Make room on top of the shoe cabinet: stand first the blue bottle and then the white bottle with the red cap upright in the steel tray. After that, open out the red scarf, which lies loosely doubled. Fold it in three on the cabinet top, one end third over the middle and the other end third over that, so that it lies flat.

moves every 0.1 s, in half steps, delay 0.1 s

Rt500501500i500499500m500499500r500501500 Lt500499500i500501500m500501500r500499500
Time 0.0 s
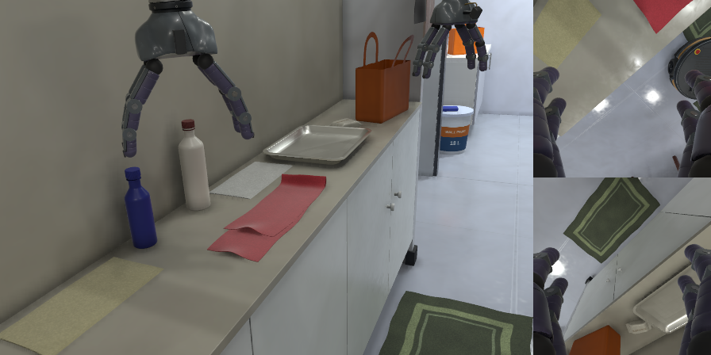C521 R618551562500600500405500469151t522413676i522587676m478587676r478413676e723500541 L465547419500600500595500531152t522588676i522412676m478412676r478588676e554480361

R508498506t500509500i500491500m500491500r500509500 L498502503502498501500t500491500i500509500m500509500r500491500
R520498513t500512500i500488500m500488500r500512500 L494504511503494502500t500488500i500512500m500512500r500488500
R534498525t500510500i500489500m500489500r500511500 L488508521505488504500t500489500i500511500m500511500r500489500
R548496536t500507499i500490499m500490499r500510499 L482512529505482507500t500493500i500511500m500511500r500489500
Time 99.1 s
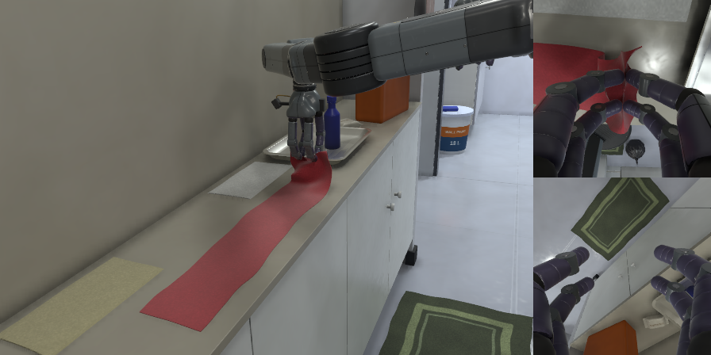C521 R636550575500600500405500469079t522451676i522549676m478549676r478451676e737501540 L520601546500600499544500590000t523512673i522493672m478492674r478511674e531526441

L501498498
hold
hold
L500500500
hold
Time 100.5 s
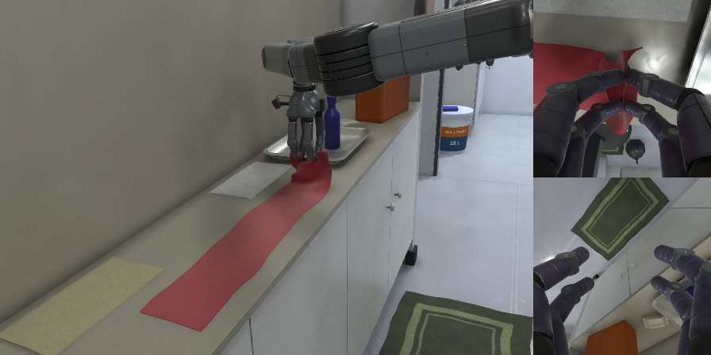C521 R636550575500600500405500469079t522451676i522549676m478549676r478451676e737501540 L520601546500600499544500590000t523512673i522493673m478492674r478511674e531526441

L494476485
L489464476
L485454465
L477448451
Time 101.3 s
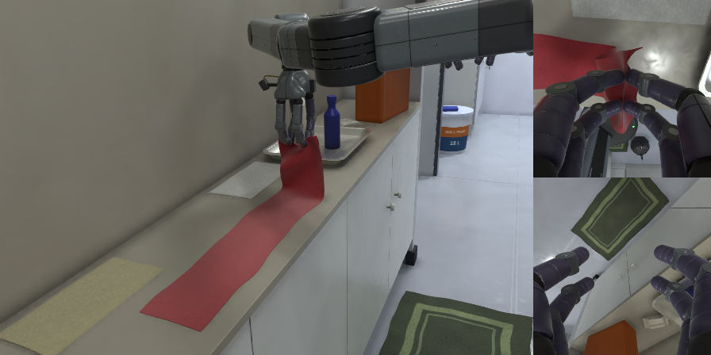C521 R636550575500600500405500469079t522451676i522549676m478549676r478451676e737501540 L511584528500600500544500590000t523512673i522493673m478492674r478511674e527519425

L460494412
L460510412
L462522416
L466532427
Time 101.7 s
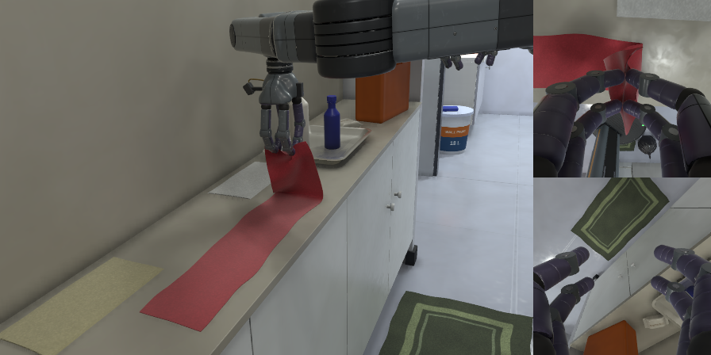C521 R636550575500600500405500469079t522451676i522549676m478549676r478451676e737501540 L503585509500600500544500590000t523512673i522493673m478492674r478511674e527514408

L471540436498502499500
L475550445
L479556453
L481562457
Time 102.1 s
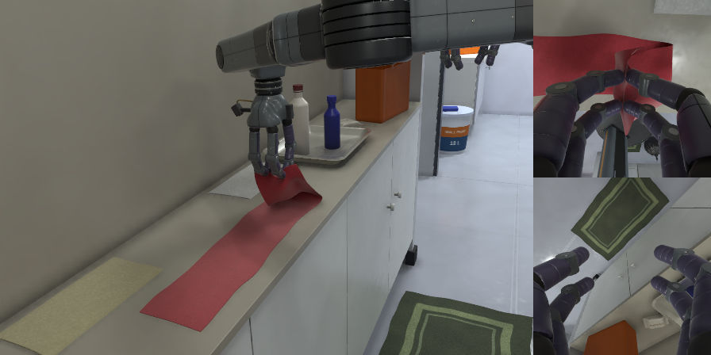C521 R636550575500600500405500469079t522451676i522549676m478549676r478451676e737501540 L496594495501600499545501589000t523512673i522493673m478492674r478511674e529510397

L481564459
L485558465
L486550469
L491536475
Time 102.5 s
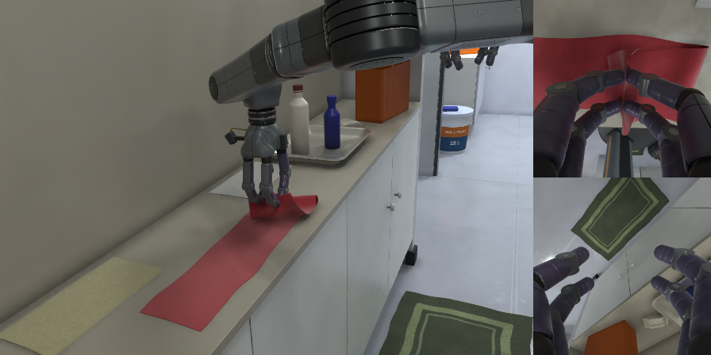C521 R636550575500600500405500469079t522451676i522549676m478549676r478451676e737501540 L493607487501600499545501589000t523512673i522493673m478492674r478511674e529509394

L495524483i500530482m500535478r500466480
L496512492t499485494i500521489m500525486r500475487
L498506493t499496499i500504498m500506496r500492496
L498502493t500504502i500491503m500492501r500505501
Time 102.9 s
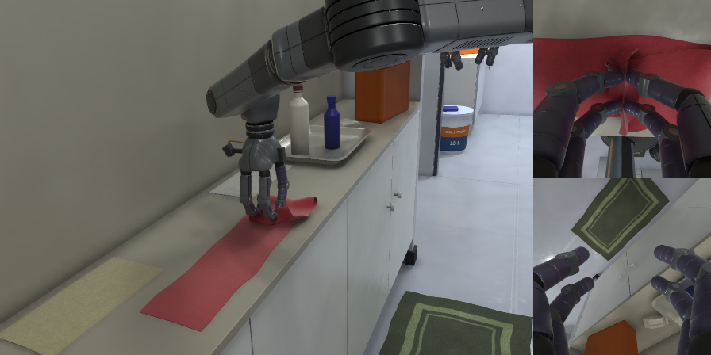C521 R636550575500600500405500469079t522451676i522549676m478549676r478451676e737501540 L491612484501600499545500589000t523512673i522493673m478492674r478511674e530509393

L498502493t500506502i500489503m500490501r500507502
L497502495t500506502i500488503m500490502r500509502
L495502493t500502501i500491502m500495501r500505501
L494500485i500497501m500499501r500501501
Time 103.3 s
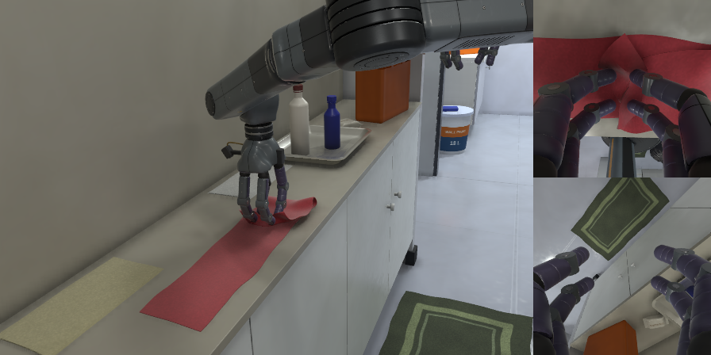C521 R636550575500600500405500469079t522451676i522549676m478549676r478451676e737501540 L491613482501600499545501589017t522518676i522482676m478482676r478518676e530509392

L489500476i500501500m500501500r500499500
L483498466
L480498458
L478500454
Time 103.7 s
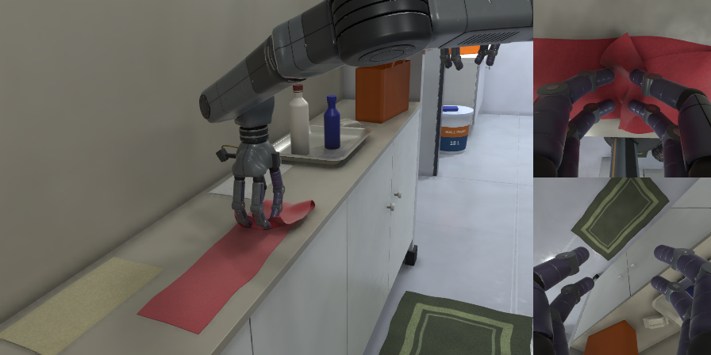C521 R636550575500600500405500469079t522451676i522549676m478549676r478451676e737501540 L488613476501600499545501589017t522518676i522482676m478482676r478518676e531507390

L478500454e509490476
L478500454e511492473
L478498457
L478498454
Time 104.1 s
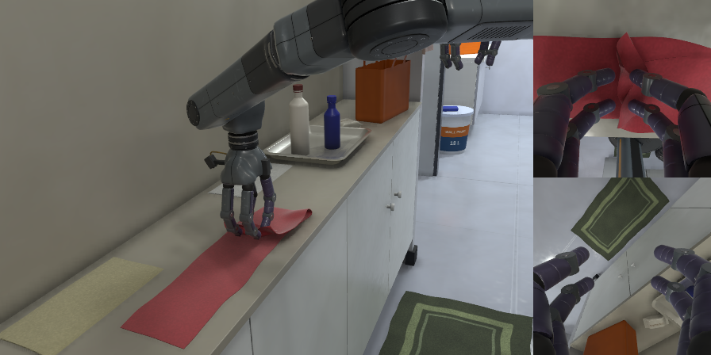C521 R636550575500600500405500469079t522451676i522549676m478549676r478451676e737501540 L483613466501600499545500589017t522518676i522482676m478482676r478518676e533504385

L479496455
L480484458
L481470462t500504500i500496500m500496500r500504500
L480454458t500513500i500488500m500488500r500512500
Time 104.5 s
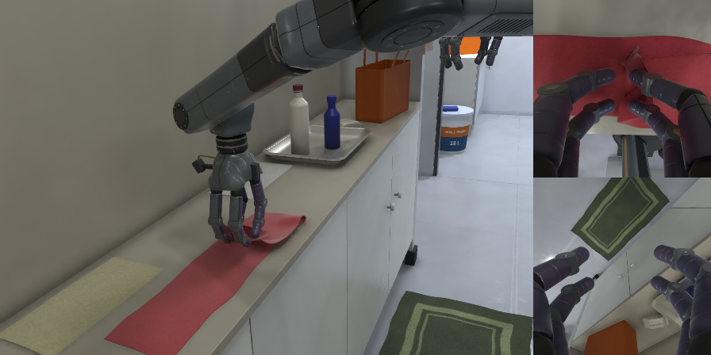C521 R636550575500600500405500469079t522451676i522549676m478549676r478451676e737501540 L478610457501600499545501589017t522518676i522482676m478482676r478518676e535501381

L477446451t500513500i500487500m500487500r500513500
L468460434
L461484418
L457498410
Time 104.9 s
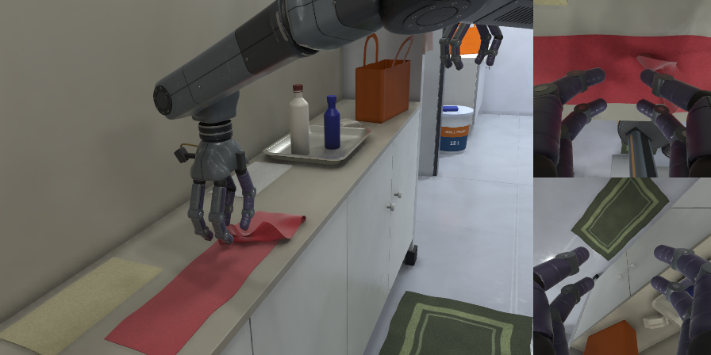C521 R636550575500600500405500469079t522451676i522549676m478549676r478451676e737501540 L472601444500600499545501589043t522531676i522469676m478469676r478531676e539496374

L455502408
L457500410e513500480
L457498410
L460500412
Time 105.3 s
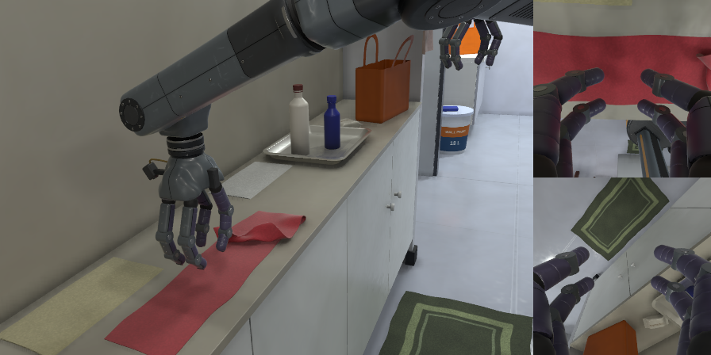C521 R636550575500600500405500469079t522451676i522549676m478549676r478451676e737501540 L463601427501600499545500589044t522532676i522468676m478469676r478531676e542495370

L462500416
L465500429
L472500442
L481500459
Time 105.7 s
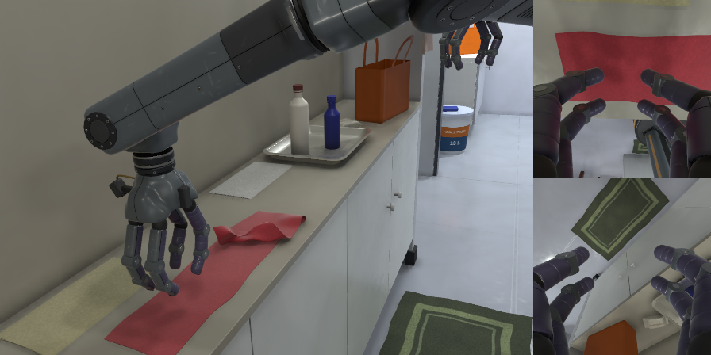C521 R636550575500600500405500469079t522451676i522549676m478549676r478451676e737501540 L454601409501600499545500589044t522532676i522468676m478469676r478531676e543495368

L488498473
L496498486499500502500
hold
L500500500
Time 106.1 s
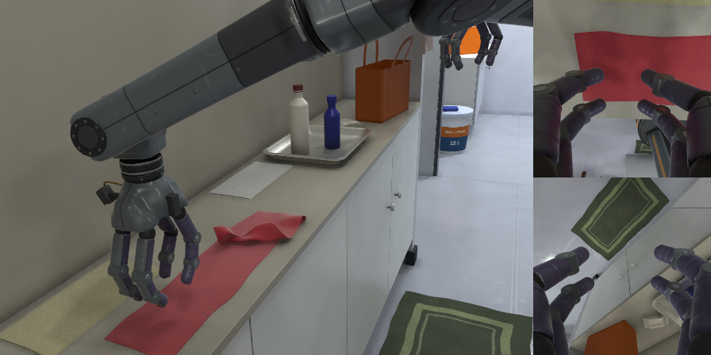C521 R636550575500600500405500469079t522451676i522549676m478549676r478451676e737501540 L451601402501600499545501589044t522532676i522468676m478469676r478531676e543496368

hold
L500500503t500496500i500505500m500504500r500496500
L507498513t500488500i500512500m500512500r500488500
L513496528t500488500i500512500m500512500r500488500
L522494546t500496500i500504500m500504500r500496500
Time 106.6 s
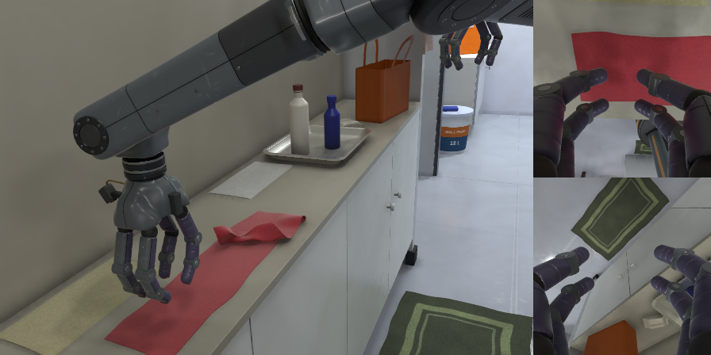C521 R636550575500600500405500469079t522451676i522549676m478549676r478451676e737501540 L452601403500600499545501589034t522526676i522473676m478473676r478527676e543495368

L530492562t500492497i500512496m500511496r500489496e501498498
L537492578t500496500i500504500m500504500r500496500
L543490590t500493498i500511497m500510497r500490497
L548490594t500485493i500522490m500522490r500478490
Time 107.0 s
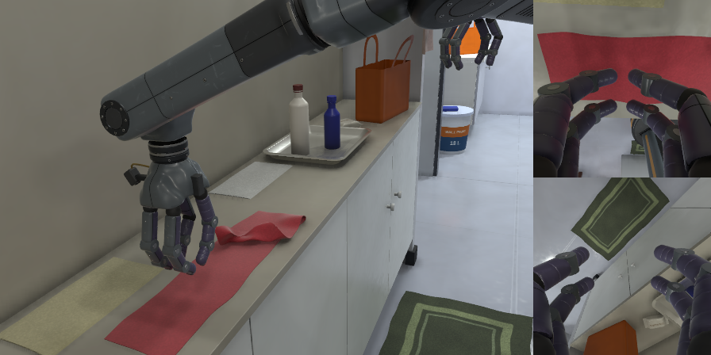C521 R636550575500600500405500469079t522451676i522549676m478549676r478451676e737501540 L459600419500600499545501589012t522516675i522485675m478484675r478516675e543494368

L548490597t500498499i500504499m500503499r500497499
L547490599t500507503i500490504m500491504r500509504
L545492597t500507504
L547494596501498498500e483520522
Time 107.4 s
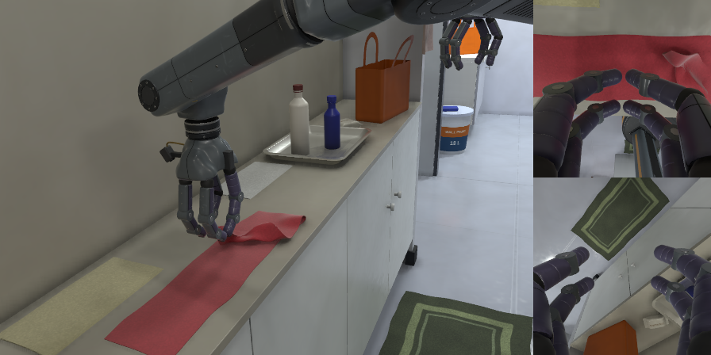C521 R636550575500600500405500469079t522451676i522549676m478549676r478451676e737501540 L469597440500600499545501589008t522514675i522488674m478487674r478513674e541494371

L547496599m500498501r500502501
L547500599500496500500
L545504597500492500500
L545504597500492500500
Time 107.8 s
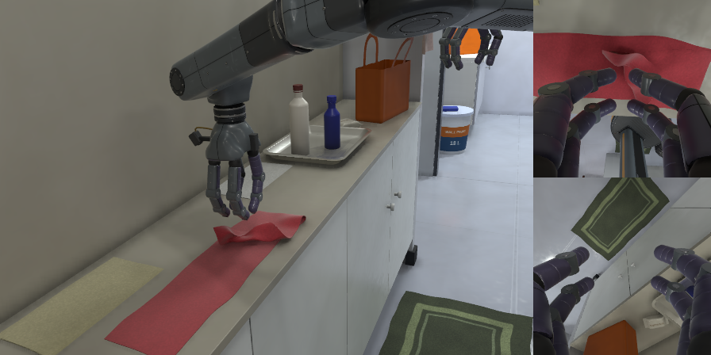C521 R636550575500600500405500469079t522451676i522549676m478549676r478451676e737501540 L480597462500600499542501591014t522517676i522483676m478483676r478517676e537498378

L543504593500494500500
L538512581500494500500
L531522563502494501500
L520538539
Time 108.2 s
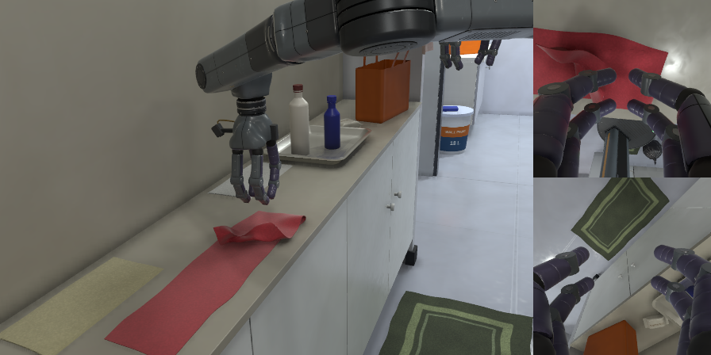C521 R636550575500600500405500469079t522451676i522549676m478549676r478451676e737501540 L488599479500600498538501592014t522517676i522483676m478483676r478517676e532504388

L509550517
L501554498
L497548488
L488528473
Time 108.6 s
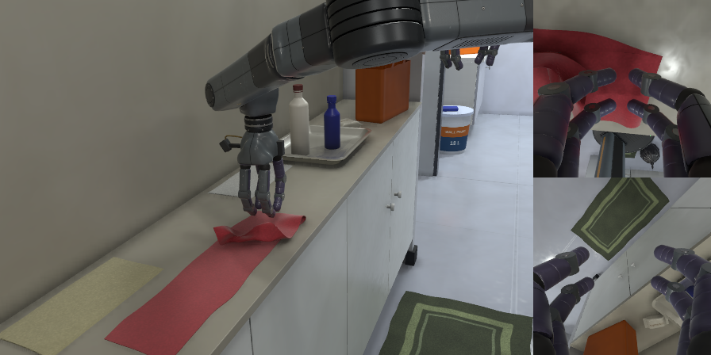C521 R636550575500600500405500469079t522451676i522549676m478549676r478451676e737501540 L490610484500600499537501593014t522517676i522483676m478483676r478517676e530508393

L484510459
L483500454
L483498454
L482498452
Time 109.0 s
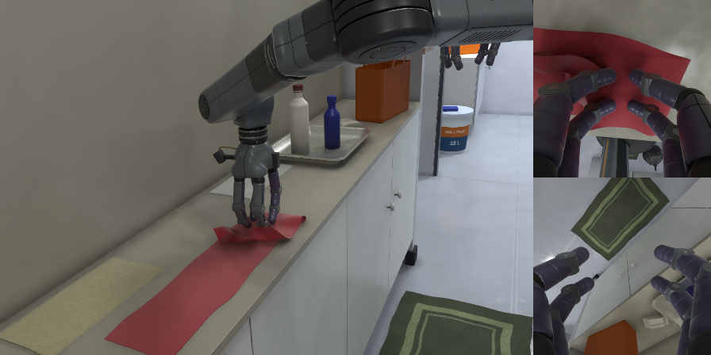C521 R636550575500600500405500469079t522451676i522549676m478549676r478451676e737501540 L487613475500600499537501593014t522517676i522483676m478483676r478517676e531506389

L483500454
L482500455
L482498455
L483498454e510494477
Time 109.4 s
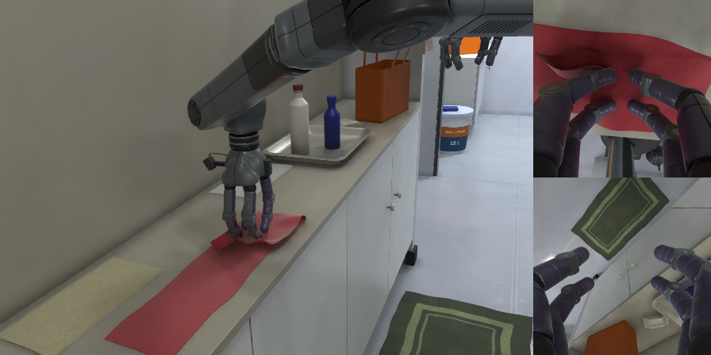C521 R636550575500600500405500469079t522451676i522549676m478549676r478451676e737501540 L483613466500600499537501593014t522517676i522483676m478483676r478517676e533502385

L483500454e510496477
L482500455e509490482
L480500454e508484486
L483500454
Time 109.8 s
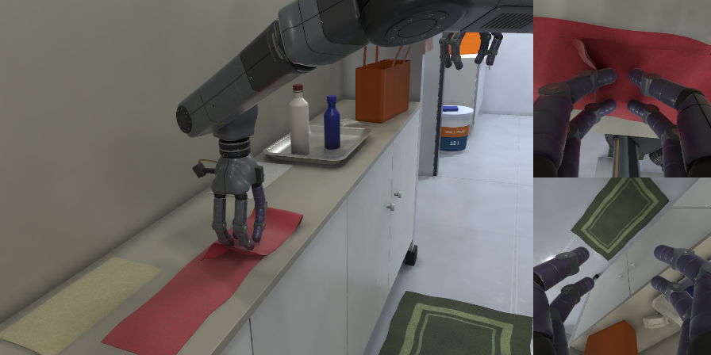C521 R636550575500600500405500469079t522451676i522549676m478549676r478451676e737501540 L479613455500600499537501593014t522517676i522483676m478483676r478517676e535499380

L482498452
L482498455
L482498452
L483500454
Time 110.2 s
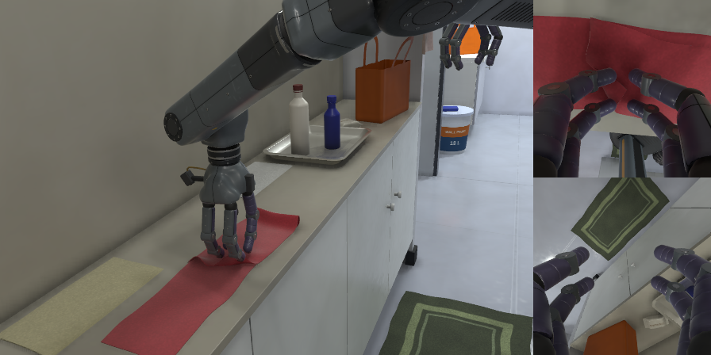C521 R636550575500600500405500469079t522451676i522549676m478549676r478451676e737501540 L475612445500600499537501593014t522517676i522483676m478483676r478517676e537496377

L482498455
L482498455
L482498455
L483498454
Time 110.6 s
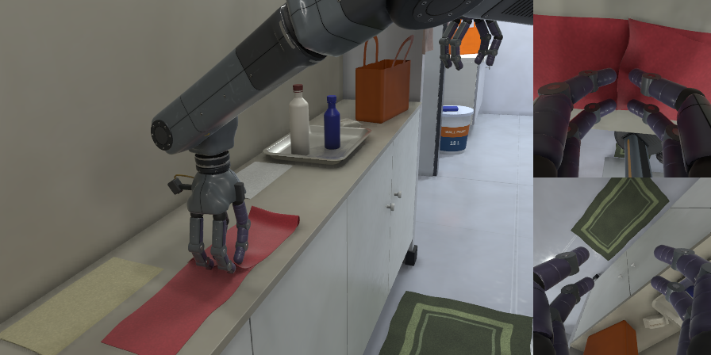C521 R636550575500600500405500469079t522451676i522549676m478549676r478451676e737501540 L471612435500600499537501593014t522517676i522483676m478483676r478517676e539494374

L482492455t500504500i500496500m500496500r500504500
L481476457t500513500i500487500m500487500r500512500
L478460454t500514500i500486500m500486500r500514500
L469452445498502499500e515494481
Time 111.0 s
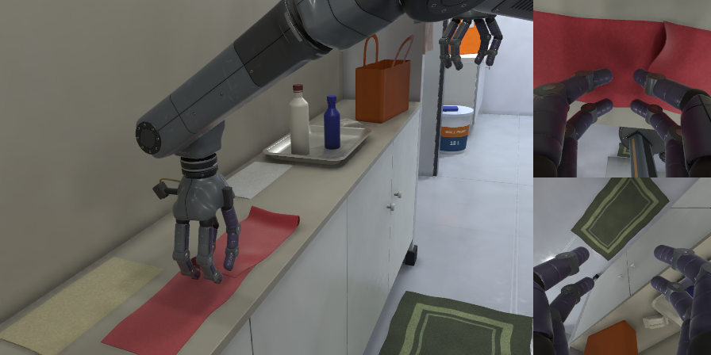C521 R636550575500600500405500469079t522451676i522549676m478549676r478451676e737501540 L466609425500600499537501593031t522525676i522476676m478476676r478524676e541492371

L459454432498504499500e511502483
L451472420500506500500
L446492417500508500500
L452502426500508500500
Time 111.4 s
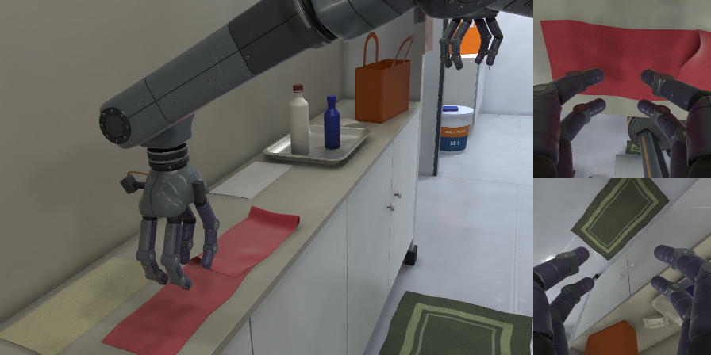C521 R636550575500600500405500469079t522451676i522549676m478549676r478451676e737501540 L457601409500600499540501592044t522532676i522469676m478469676r478531676e544492367

L460502440500508500500
L472500458
L482498471499502502500
L491498485
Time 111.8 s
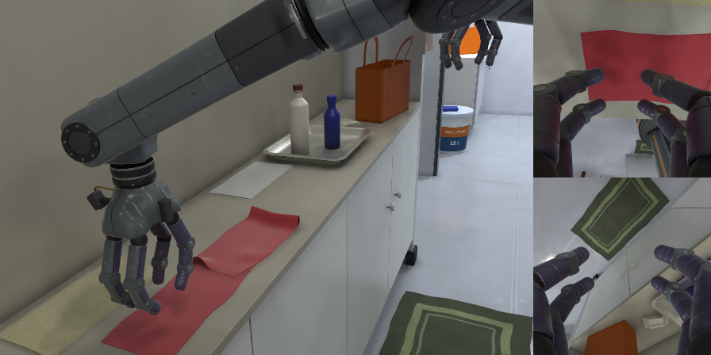C521 R636550575500600500405500469079t522451676i522549676m478549676r478451676e737501540 L449601398501600500545500590044t522532676i522469676m478469676r478531676e542495369

hold
hold
hold
L498508496
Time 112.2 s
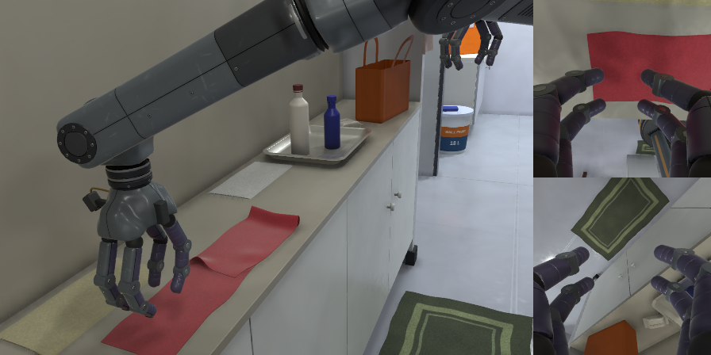C521 R636550575500600500405500469079t522451676i522549676m478549676r478451676e737501540 L448601396500600499545501589044t522532676i522469676m478469676r478531676e542495369

L495518491500498500500
L492530488
L490538487500496500500
L492540488
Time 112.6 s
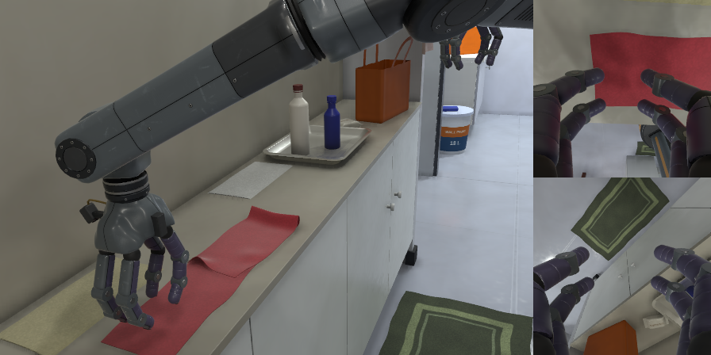C521 R636550575500600500405500469079t522451676i522549676m478549676r478451676e737501540 L447606394501600499544500590044t522532676i522469676m478469676r478531676e541497370

L495536493
L498528496
L501520498
L500510500
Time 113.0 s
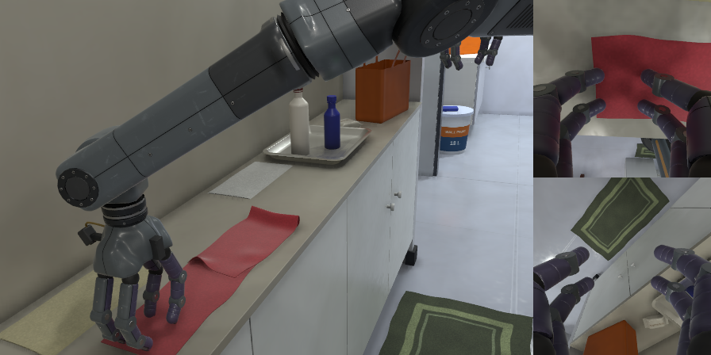C521 R636550575500600500405500469079t522451676i522549676m478549676r478451676e737501540 L446614393501600499543500590044t522532676i522469676m478469676r478531676e539501373

hold
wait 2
L501500498
L501502498
L502504501
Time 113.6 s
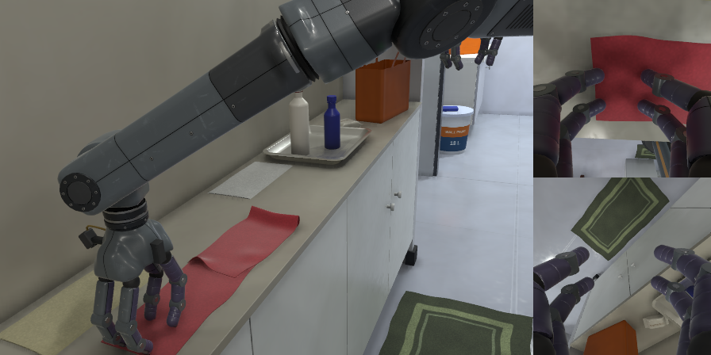C521 R636550575500600500405500469079t522451676i522549676m478549676r478451676e737501540 L446615393500600499543501590044t522532676i522469676m478469676r478531676e538501373

L502504501
hold
hold
L500504500
L500506500
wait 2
Lm500500501r500501500
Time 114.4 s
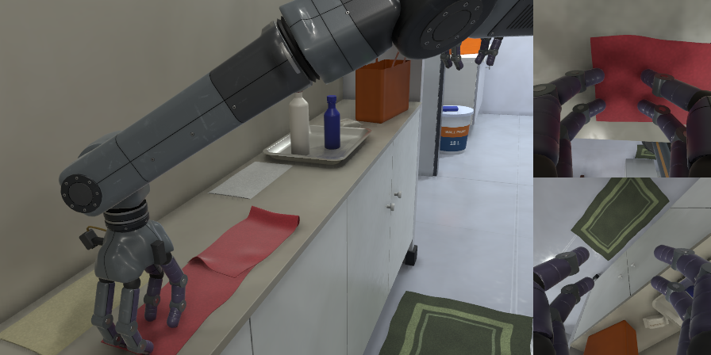C521 R636550575500600500405500469079t522451676i522549676m478549676r478451676e737501540 L446615393500600499543501590044t522532676i522469676m478469676r478532676e538501374

L500508500
hold
Lm500499501
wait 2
Lt500495499i500504500m500504500r500496500
Lt500495500
Lt500495500i500504500m500505500r500496500
Lt500496500i500504500r500496500
Lt500495500i500504500m500504500r500496500
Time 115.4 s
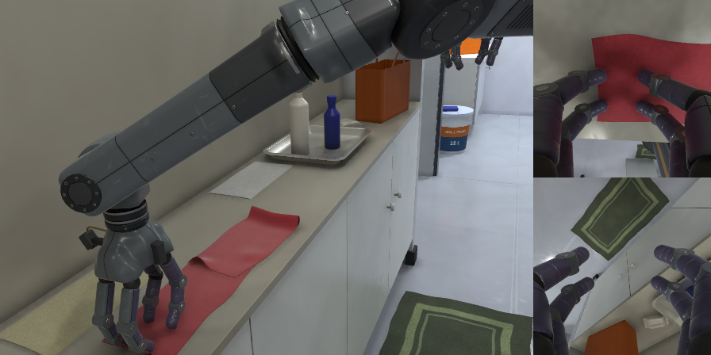C521 R636550575500600500405500469079t522451676i522549676m478549676r478451676e737501540 L446615393500600499543501590036t522527676i522472676m478472675r478528676e538501374

L500506500t500495500i500504500r500496500
Lt500495500i500504500m500504500r500496500
L500508500t500495500i500504500r500496500
Lt500494499i500505500m500504500r500496500
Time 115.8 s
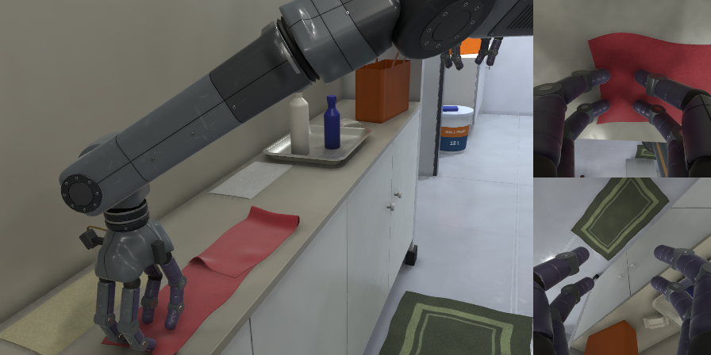C521 R636550575500600500405500469079t522451676i522549676m478549676r478451676e737501540 L446615393500600499543501590029t522523676i522475676m478474675r478525676e538501374

Lt500494500i500505500m500504501r500496500
Lt500494500i500506500r500496501
Lt500499500i500506499m500505500r500495500
Li500507499m500506499r500494499
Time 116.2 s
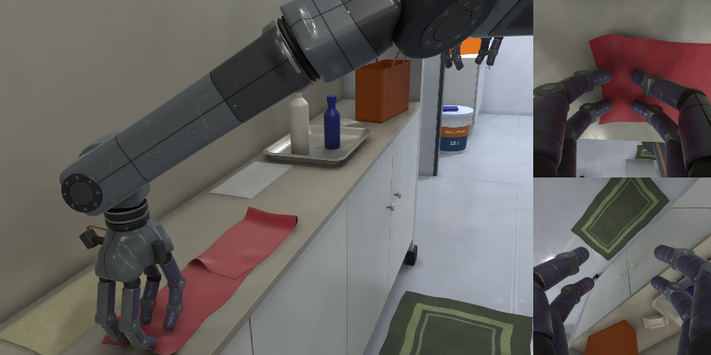C521 R636550575500600500405500469079t522451676i522549676m478549676r478451676e737501540 L446615393500600499543501590023t522519676i522477677m478477676r478522676e538501374

Li500503499m500506500r500492499
Lm500505500
Lm500505500r500499499
Lm500505500
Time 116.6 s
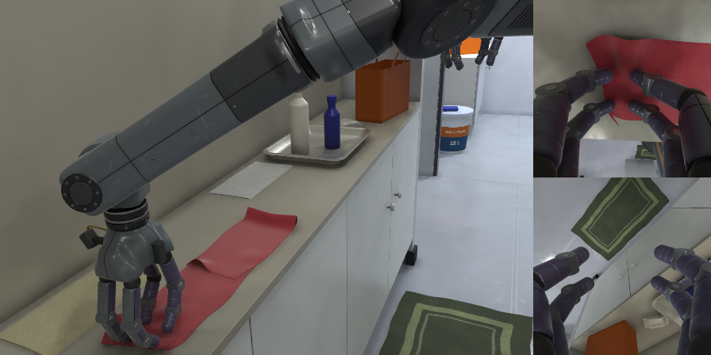C521 R636550575500600500405500469079t522451676i522549676m478549676r478451676e737501540 L446615393500600499543501590021t522519676i522479677m478483676r478517676e538501374

Lm500505500
Lm500505500
Lm500505500
Lm500505500
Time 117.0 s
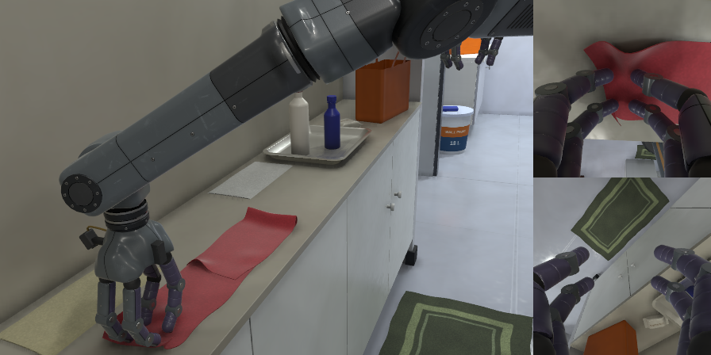C521 R636550575500600500405500469079t522451676i522549676m478549676r478451676e737501540 L446615393500600499543501590020t522519676i522480676m478487676r478519676e538501374

L500510500m500506500
Lm500506500
L500508500t500494498i500508498m500507497r500493498
Lt500484494i500523491m500521489r500477491
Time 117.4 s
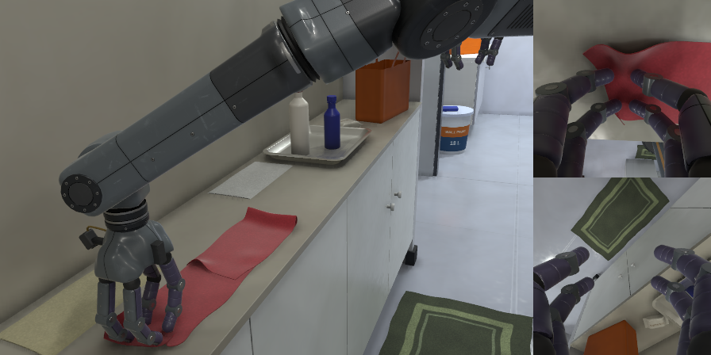C521 R636550575500600500405500469079t522451676i522549676m478549676r478451676e737501540 L446615393500600499543501590019t522519676i522480676m478491676r478519676e538501374

Lt500475488i500535482m500533479r500464482
L500506500t500477488i500533481m500533478r500464480
L501506498
L501506498
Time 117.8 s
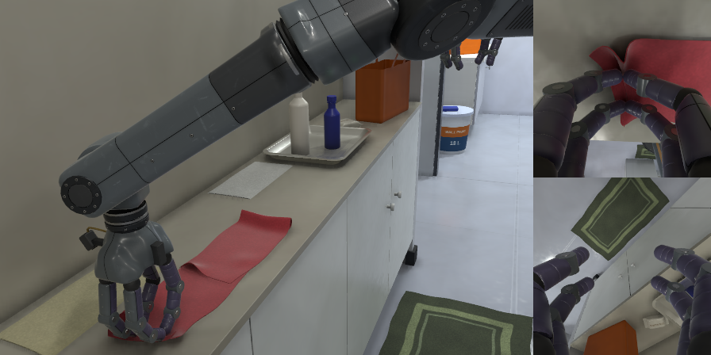C521 R636550575500600500405500469079t522451676i522549676m478549676r478451676e737501540 L446615393500600499543500590000t522510673i522491673m478498673r478513674e538502374

hold
hold
hold
hold
L502492501
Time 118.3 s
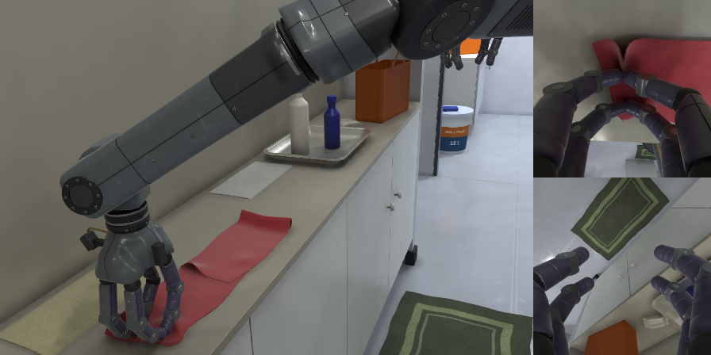C521 R636550575500600500405500469079t522451676i522549676m478549676r478451676e737501540 L446616393500600499543500590000t522510673i522491673m478499673r478511673e538502374

L502482504
L503470505
L505458509
L507452511r500467481
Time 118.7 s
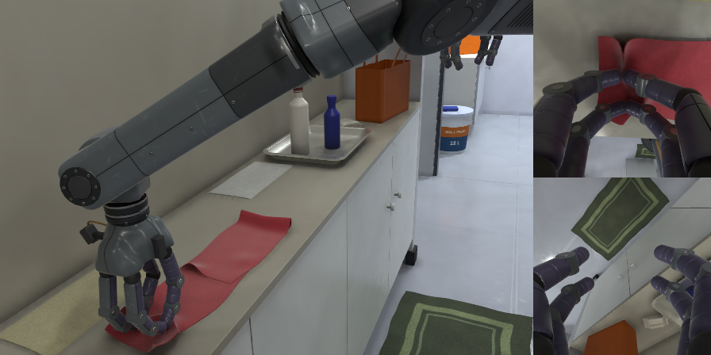C521 R635550575500600500405500469079t522451676i522549676m478549676r478451676e737501540 L446612394500600499543501590000t522510673i522491673m478499673r478511673e539500373

L507456513
L506466512i500531482
L503478510
L502488504
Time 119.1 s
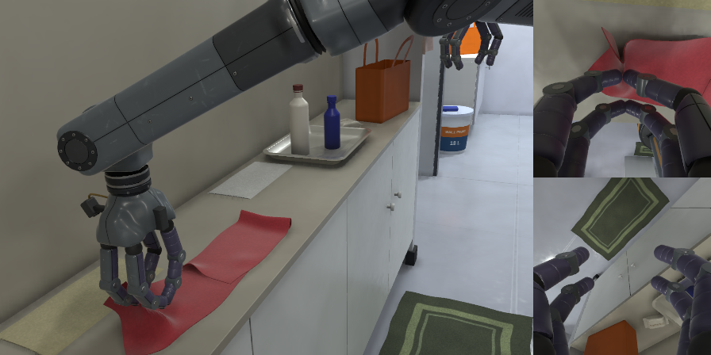C521 R636550575500600500405500469079t522451676i522549676m478549676r478451676e737501540 L447603396500600499543501590000t522510673i522491673m478499673r478511673e541495370

hold
hold
hold
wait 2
L502488507
